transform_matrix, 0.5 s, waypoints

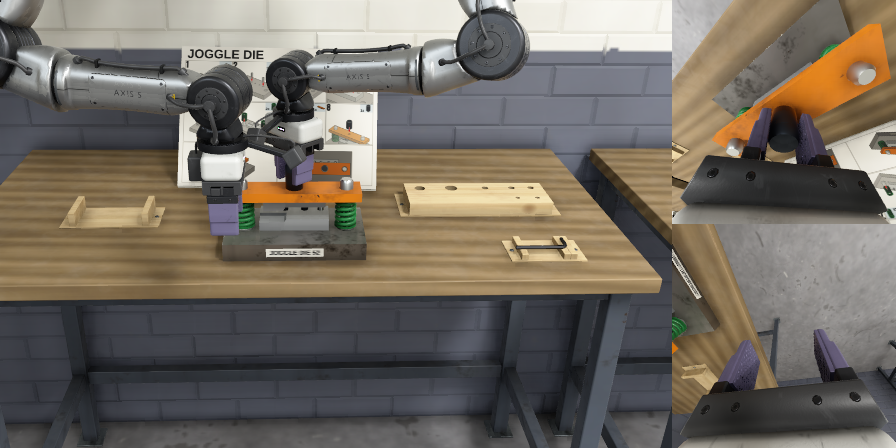R 223 -129 174, 1 0 -100, 96 -28 1, 68. L 16 30 138, 0 0 -100, -90 -44 0, 32. Base. Camera 1181 -300 636, -85 30 -44, 32 95 2
right matrix: 0.278 0.960 0.009 0.223 0.961 -0.278 -0.002 -0.129 0.001 0.009 -1.000 0.174; gripper: 0.068
left matrix: 0.441 -0.897 0.004 0.016 -0.897 -0.441 -0.004 0.030 0.005 -0.002 -1.000 0.138; gripper: 0.032
base: 0.000 0.000 0.000

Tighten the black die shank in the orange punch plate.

right matrix: 0.278 0.960 0.009 0.223 0.960 -0.278 -0.001 -0.128 0.001 0.009 -1.000 0.173
left matrix: -0.578 -0.816 -0.002 0.016 -0.816 0.578 -0.002 0.031 0.002 0.001 -1.000 0.141; gripper: 0.000
